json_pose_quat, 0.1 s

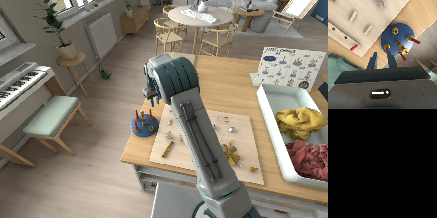R 578 317 171, -1 0 -100, -70 71 0, 27. Base. Head 10 48. Camera 1 164 782, 66 12 -74, 17 -99 0
{"arm": {"position": [0.578, 0.317, 0.171], "rotation": [0.004, 0.380, -0.925, 0.001], "gripper": 0.027}, "base": [0.000, 0.000, 0.000], "head": [0.173, 0.839]}

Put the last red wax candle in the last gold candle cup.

{"arm": {"position": [0.616, 0.281, 0.163], "rotation": [0.002, 0.380, -0.925, 0.001]}}
